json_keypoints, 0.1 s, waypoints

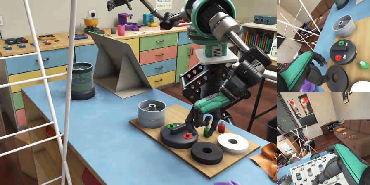R 520 -67 394, -14 85 -51, 97 22 12, 96, tips 15 -12 123, 21 106 124, 4 106 125, -13 107 122, -28 104 102. L 155 746 95, 4 13 -99, -100 5 -3, 34, tips 15 -23 124, 24 -71 126, 6 -72 126, -10 -40 66, -22 -39 59. Base. Camera 309 1463 526, 6 -92 -39, -100 -7 1
{"right": {"points": [536.3, -169.0, 454.8, 463.8, -80.0, 387.0, 576.1, -53.9, 400.5], "thumb": [15.0, -12.0, 123.1], "index": [21.1, 105.6, 124.2], "middle": [4.0, 106.2, 125.3], "ring": [-12.5, 106.7, 121.6], "little": [-28.1, 104.4, 102.2]}, "left": {"points": [150.4, 730.6, 214.3, 127.9, 746.9, 94.5, 181.6, 744.5, 96.2], "thumb": [15.1, -22.5, 124.3], "index": [23.6, -71.2, 125.6], "middle": [5.9, -71.5, 125.8], "ring": [-10.0, -40.4, 66.0], "little": [-21.6, -38.9, 59.3]}, "base": [0.0, 0.0, 0.000]}

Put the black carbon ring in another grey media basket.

{"right": {"points": [535.8, -169.3, 454.8, 463.4, -80.2, 387.1, 575.7, -54.3, 400.5]}, "left": {"points": [146.9, 731.9, 213.5, 123.2, 747.8, 93.8, 177.2, 745.3, 95.0], "thumb": [15.0, -22.6, 124.3], "index": [24.0, -72.0, 125.6], "middle": [5.9, -72.1, 125.8], "ring": [-10.1, -40.3, 65.4], "little": [-21.1, -39.2, 59.3]}, "base": [-0.2, 0.0, 0.000]}
